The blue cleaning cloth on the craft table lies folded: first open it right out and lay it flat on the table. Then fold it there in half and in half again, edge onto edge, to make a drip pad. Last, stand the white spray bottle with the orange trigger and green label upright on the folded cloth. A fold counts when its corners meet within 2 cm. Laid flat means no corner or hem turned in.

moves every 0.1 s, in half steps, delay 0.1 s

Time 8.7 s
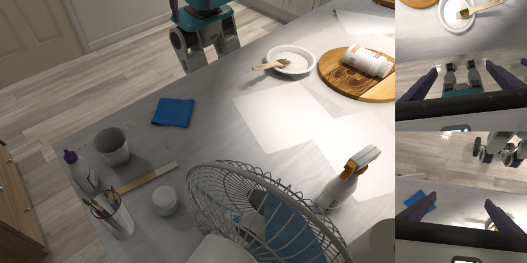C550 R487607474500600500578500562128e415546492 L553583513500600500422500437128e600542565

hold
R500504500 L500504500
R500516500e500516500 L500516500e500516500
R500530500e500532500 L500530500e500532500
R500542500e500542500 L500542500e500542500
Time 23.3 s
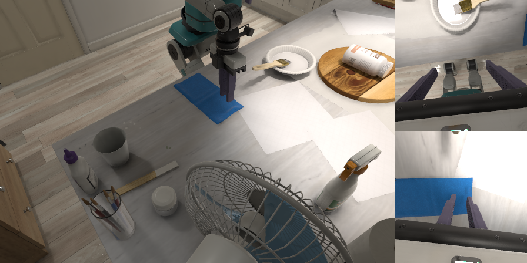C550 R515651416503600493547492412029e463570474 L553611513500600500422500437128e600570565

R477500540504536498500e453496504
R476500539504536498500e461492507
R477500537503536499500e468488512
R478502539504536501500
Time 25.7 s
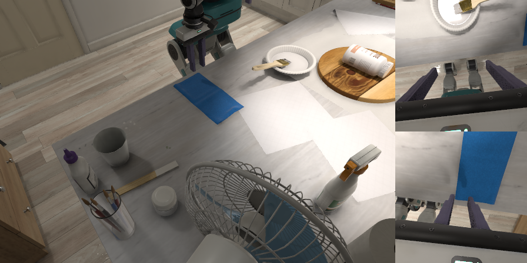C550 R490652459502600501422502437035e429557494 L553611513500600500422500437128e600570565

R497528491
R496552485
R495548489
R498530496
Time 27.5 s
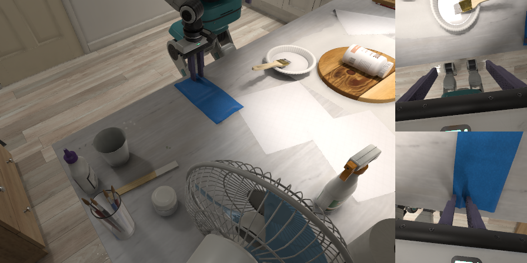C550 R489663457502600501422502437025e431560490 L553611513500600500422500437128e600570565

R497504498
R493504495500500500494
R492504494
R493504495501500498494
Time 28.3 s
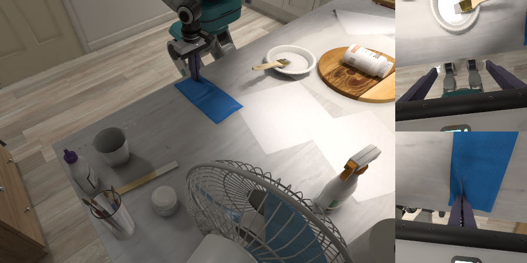C550 R487663455502600501422502438003e430561490 L553611513500600500422500437128e600570565

hold
R495500497
R493492495
R491480492
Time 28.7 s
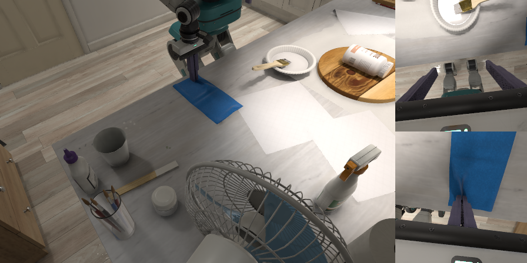C550 R486663454502600501422502438003e429561490 L553611513500600500422500437128e600570565

R488468489
R486464488
R486464488
R488472492
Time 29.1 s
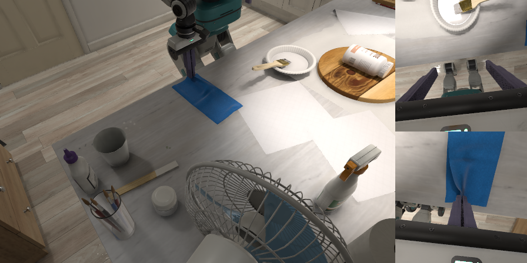C550 R483656452502600501422502438003e426561493 L553611513500600500422500437128e600570565

R495486497
R498498499
hold
hold
hold
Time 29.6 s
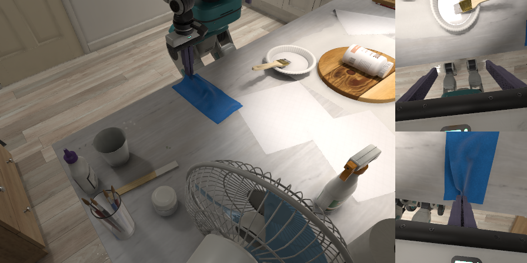C550 R482653451502600501422502438003e425560494 L553611513500600500422500437128e600570565

R483474486501500498500
R463450470
R451454462502500497500
R446470455506500495500
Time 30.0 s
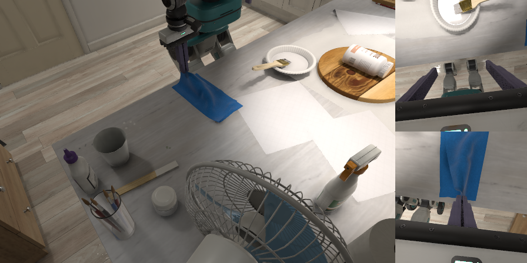C550 R478647448503600502422503438003e422561495 L553611513500600500422500437128e600570565

R441488452507500493500
R441500452507500493500
R442514453507500493500
R446528455505500493500
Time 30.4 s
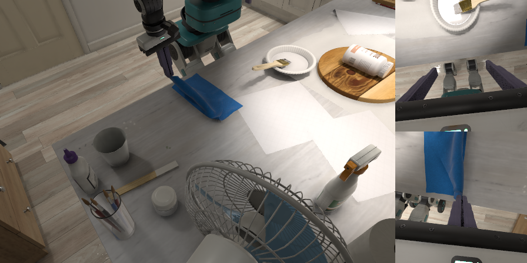C550 R464644436510599508422512438003e417567494 L553611513500600500422500437128e600570565

R450544460505500493500
R456552465506500495500
R467554470503500495500
R476550479502500497500
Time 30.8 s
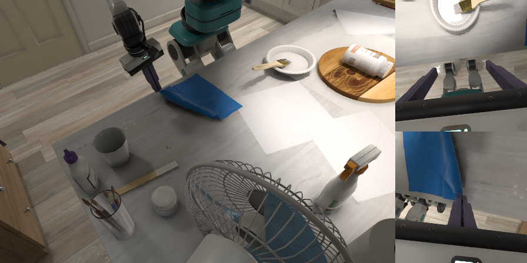C550 R453654428515598513423520439003e416576490 L553611513500600500422500437128e600570565

R485538487
R493524493499500502517
R498510496497500501500
R500504500
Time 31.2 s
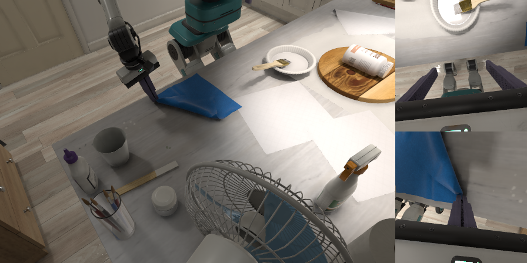C550 R450661426516598513424521439005e417580487 L553611513500600500422500437128e600570565

hold
R498500499
R493498495
R488494489500500500507
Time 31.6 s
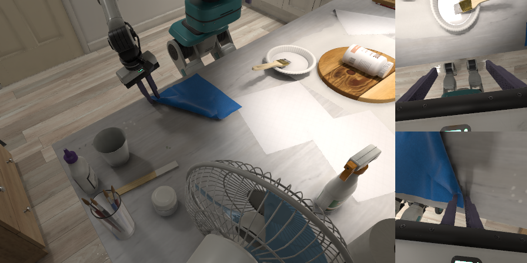C550 R450661425516598513424520439020e416581487 L553611513500600500422500437128e600570565

R481486485
R482474483500500500504
R507456490499496502500
R539448500498492503500
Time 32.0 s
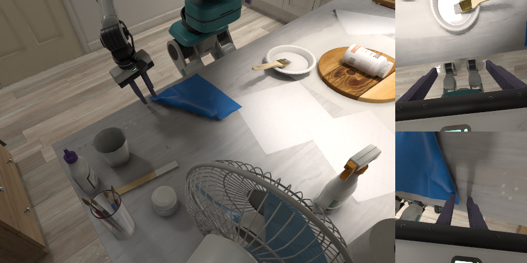C550 R447657422516598513424521438031e418580486 L553611513500600500422500437128e600570565

R571464505494490505500
R591486505493486507500
R597498504493484507500
R599500505493484507503
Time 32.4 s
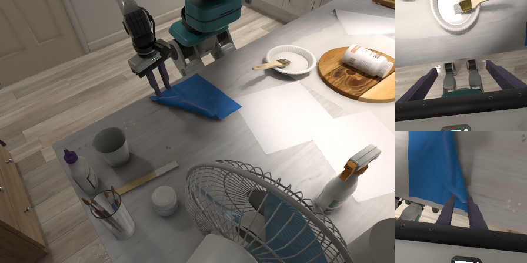C550 R463650423510599510429514431031e425573485 L553611513500600500422500437128e600570565

R599498505491484506500
R600496503491484506500
R598498502491484506500
R595498502492484504500
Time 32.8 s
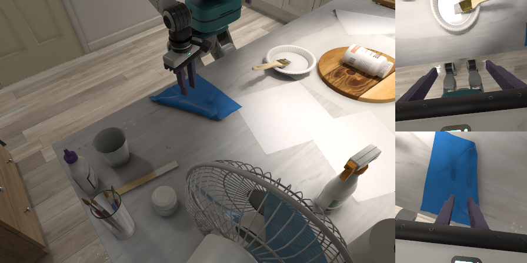C550 R485650424503600504438505422034e439566481 L553611513500600500422500437128e600570565

R578498503495486504500e551500486
R555498501496492502500e531508487
R529500500497496501500e512506494
hold
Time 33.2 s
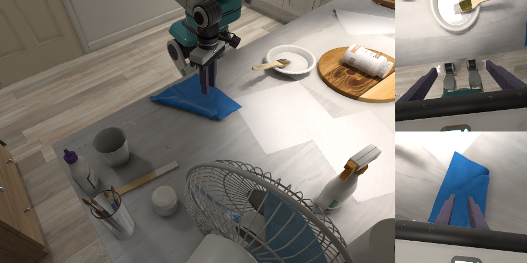C550 R501650424500600500445500417034e451565478 L553611513500600500422500437128e600570565

hold
hold
hold
hold
hold
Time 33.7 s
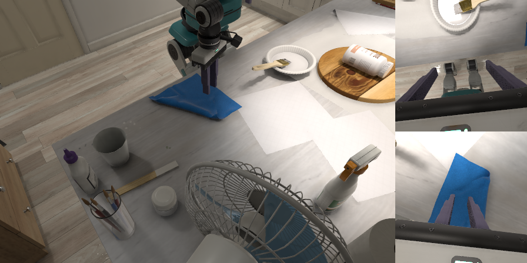C550 R501650424500600500445500416034e451566478 L553611513500600500422500437128e600570565

R498498499
hold
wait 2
R500512500
R499524502
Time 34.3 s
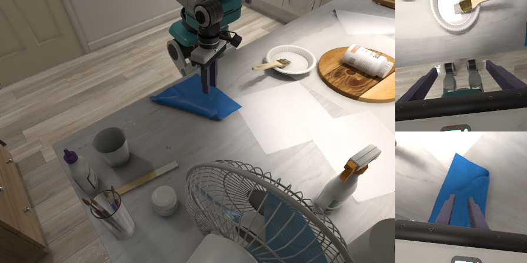C550 R501649424500600500445500416034e451566478 L553611513500600500422500437128e600570565

R499530502501500498500
R500528500
R500526500
R499526502501500498500
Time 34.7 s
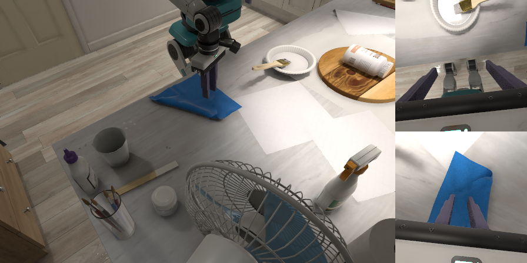C550 R501655424501600501445501416034e451568477 L553611513500600500422500437128e600570565

R501526503
R501526503
R499522502502500501500
R500514500
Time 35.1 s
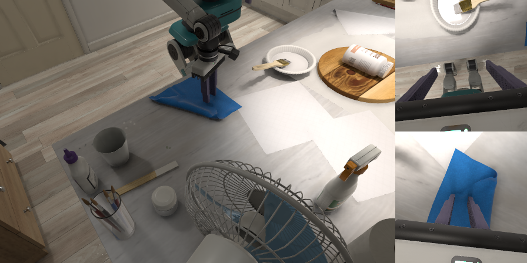C550 R501661425501600501445502416034e451570476 L553611513500600500422500437128e600570565

R501506498
hold
hold
R500502500501500498490
R500502500501500498490
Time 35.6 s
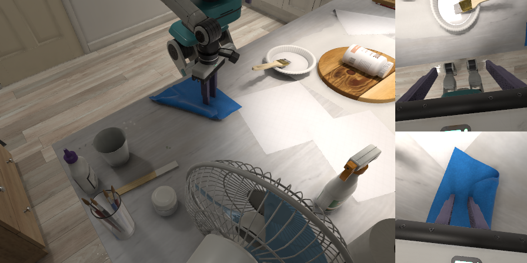C550 R501663425501600502445502416034e452570475 L553611513500600500422500437128e600570565

R500504500500500500490
hold
R501502503500500500503
hold
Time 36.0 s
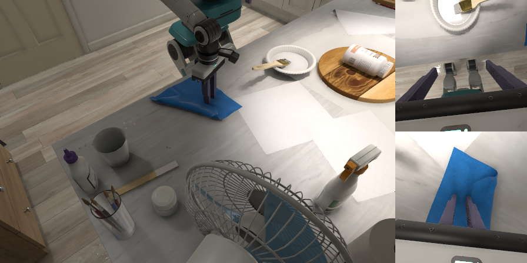C550 R501663424501600502445502416024e452570475 L553611513500600500422500437128e600570565

R497502501500500500490
R497502498501500498490
R496504495503500499490
R496504492502500501490
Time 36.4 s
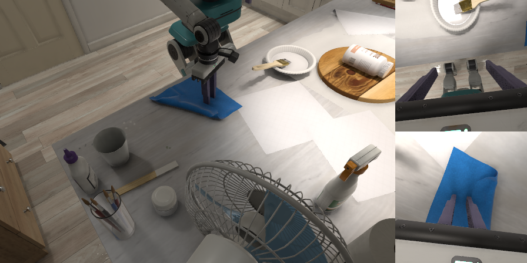C550 R500663425502600502445502416026e451570475 L553611513500600500422500437128e600570565

R496504492500500500492
R496504492500500500492
R495504494
R496504492500500500495
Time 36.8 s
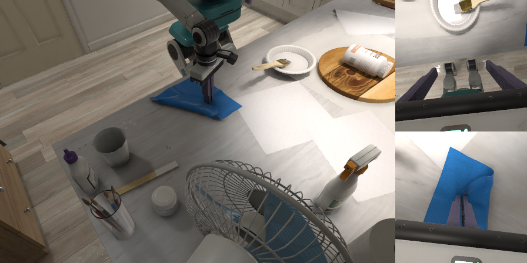C550 R500663423502600502445503416005e451571475 L553611513500600500422500437128e600570565

R494504491
R495504494
R497502498
R496496495
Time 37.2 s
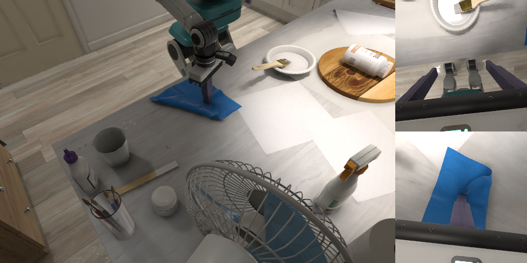C550 R499663422502600502445503416000e451572474 L553611513500600500422500437128e600570565

R496486492
R494474488
R492464487
R491462484
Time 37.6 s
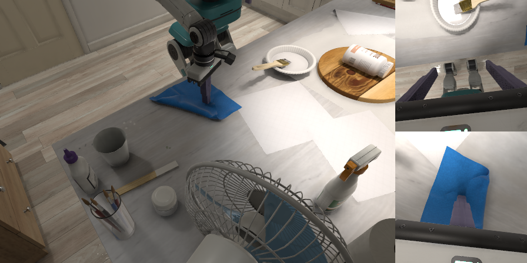C550 R497660420502600502445503416000e451571475 L553611513500600500422500437128e600570565

R491464484
R494480491
R497494498
hold
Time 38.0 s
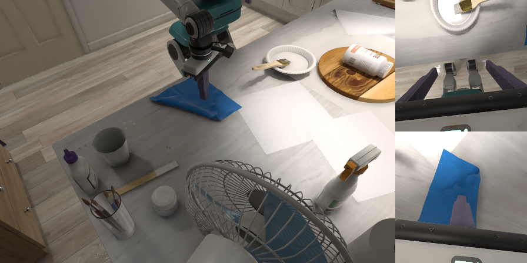C550 R496653417502600502445503416000e452570475 L553611513500600500422500437128e600570565

hold
hold
hold
R503502499
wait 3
R519518525499502502540
